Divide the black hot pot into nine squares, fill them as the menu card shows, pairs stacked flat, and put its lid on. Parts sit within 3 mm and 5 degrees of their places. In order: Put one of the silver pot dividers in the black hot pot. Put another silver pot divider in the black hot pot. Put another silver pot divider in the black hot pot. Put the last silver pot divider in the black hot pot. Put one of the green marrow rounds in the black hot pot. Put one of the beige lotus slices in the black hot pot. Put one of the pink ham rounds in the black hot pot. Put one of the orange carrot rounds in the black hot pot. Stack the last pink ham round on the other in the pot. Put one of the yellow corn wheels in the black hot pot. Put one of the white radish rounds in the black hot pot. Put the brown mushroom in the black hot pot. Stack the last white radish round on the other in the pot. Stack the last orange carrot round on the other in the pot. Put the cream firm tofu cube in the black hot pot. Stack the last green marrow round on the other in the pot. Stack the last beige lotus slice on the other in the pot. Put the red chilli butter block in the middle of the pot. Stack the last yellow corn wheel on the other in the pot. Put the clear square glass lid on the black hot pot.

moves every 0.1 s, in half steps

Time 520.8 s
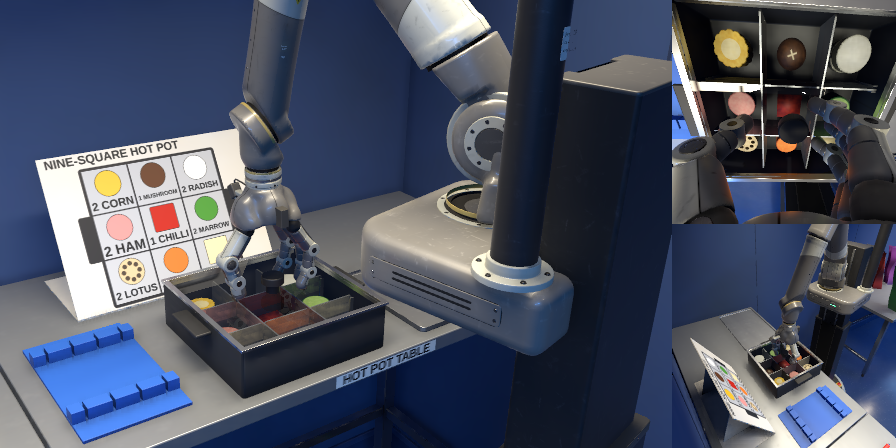C523 R475652553502600501581498559105t500441675i530543679m500569679r470553677e498493519

Rt500502501i500509499m500496499r500499501
Rt500510502m500494500
Rt500510502m500494500
Ri500501500m500493500
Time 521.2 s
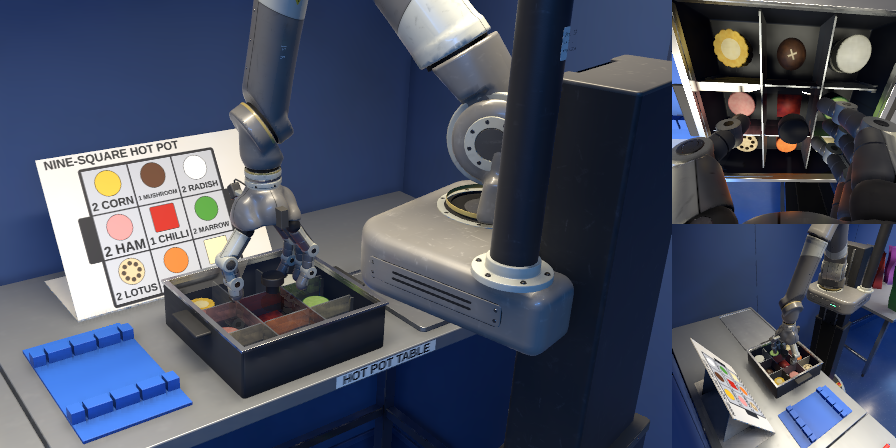C523 R475652553502600501581498559098t500442675i530551678m500564678r470553678e498493519

Rm500493500
R500496500m500493500
R502484499m500493500
R502468499t500501500m500494500
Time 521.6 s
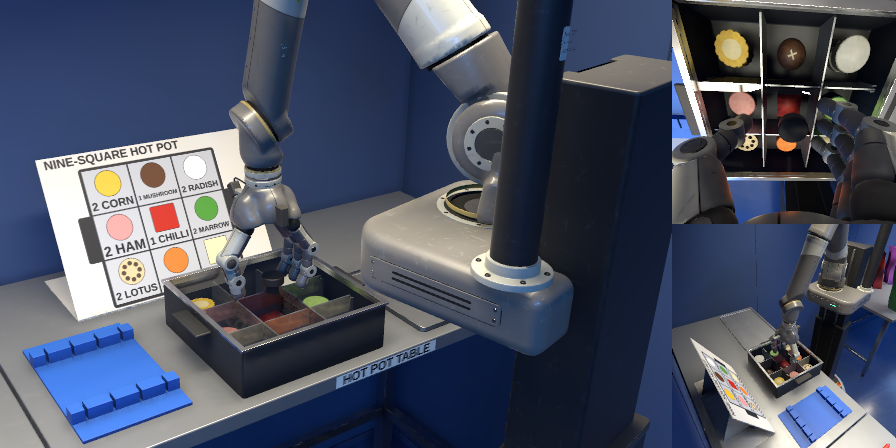C523 R475651553502600501581498559088t500445676i530552678m500556678r470552678e499492518

R503442498
R506420494
R509410488
R513410481498500501500
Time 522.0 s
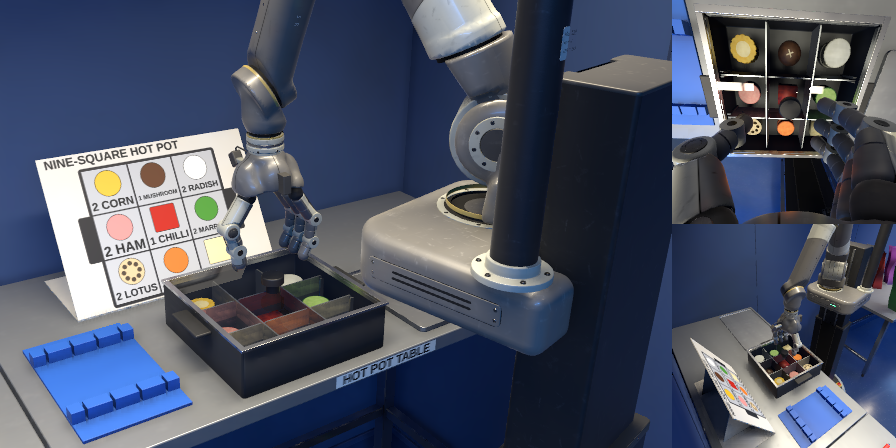C523 R476635551501600501581498559084t500445676i530552678m500552678r470552678e510483509

R514412480
R515416482498500501500
R514436483
R509458488
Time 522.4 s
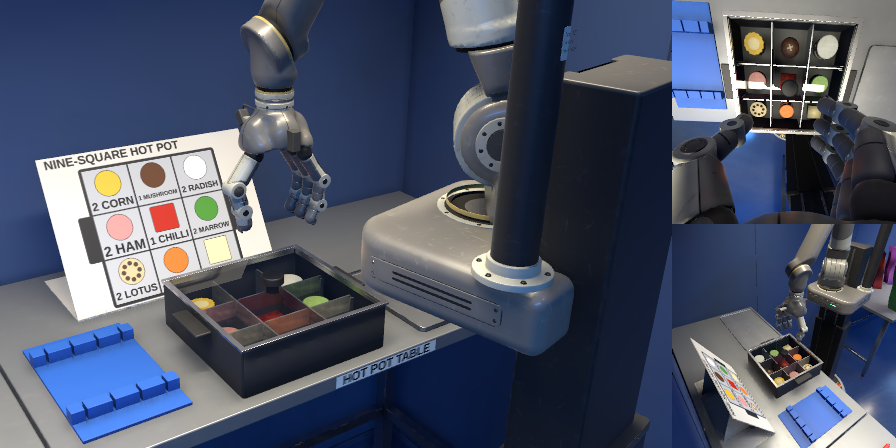C523 R479618547499600501581500559084t500445676i530552678m500552678r470552678e528475503

R504480495
R500494500
hold
hold
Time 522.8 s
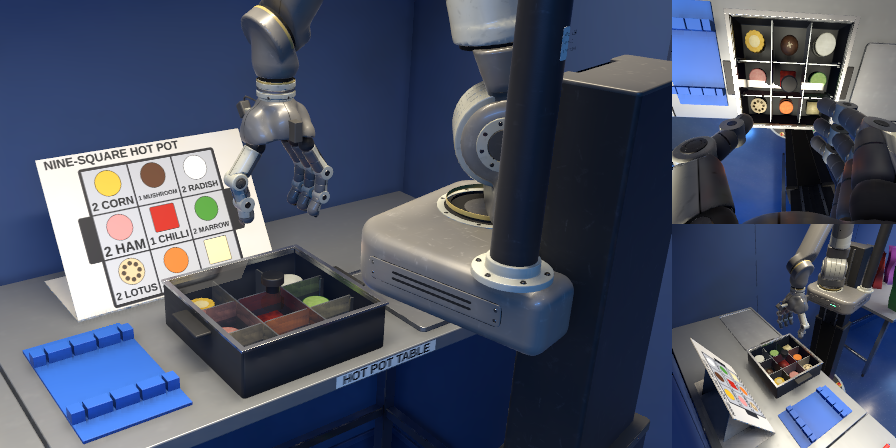C523 R479615547500600500581500559084t500445676i530552678m500552678r470552678e531474502

hold
hold
R500500500498500501500
hold
hold
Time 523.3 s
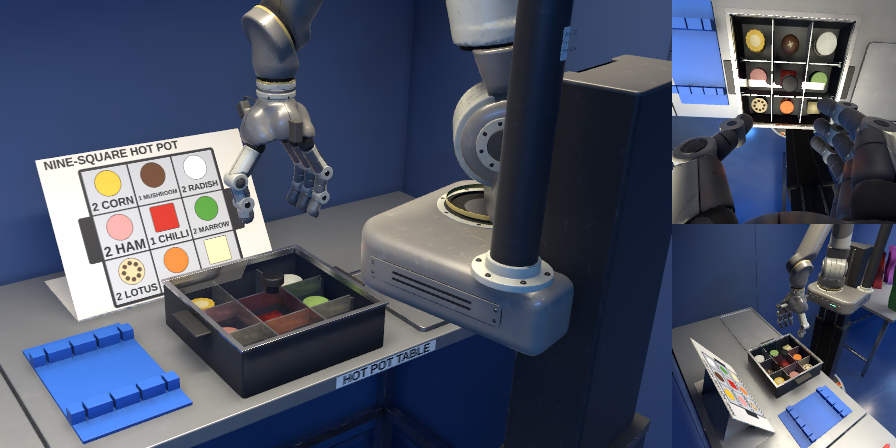C523 R479615546500600500581500559084t500445676i530552678m500552678r470552678e531474502

hold
hold
hold
hold
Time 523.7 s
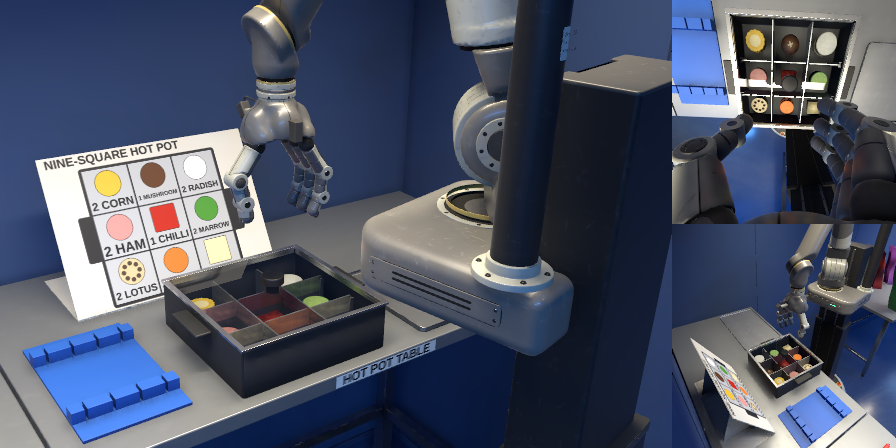C523 R479615546500600500581500559084t500445676i530552678m500552678r470552678e531474502

hold
hold
hold
hold
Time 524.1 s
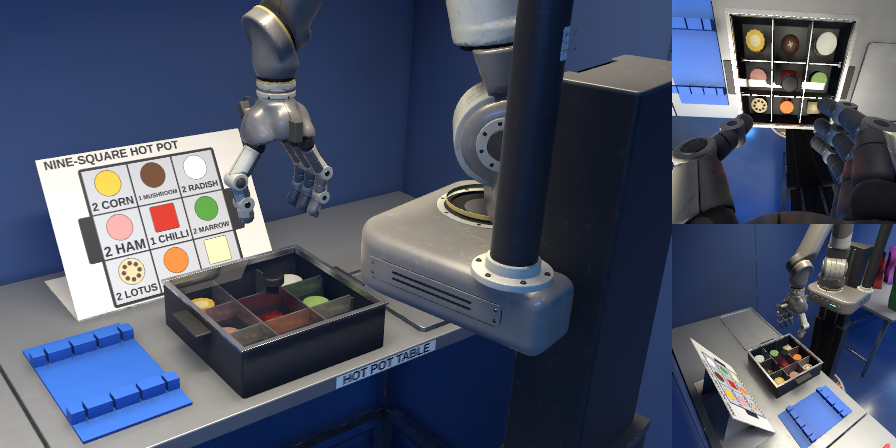C523 R479615546500600500581500559084t500445676i530552678m500552678r470552678e531474502

done
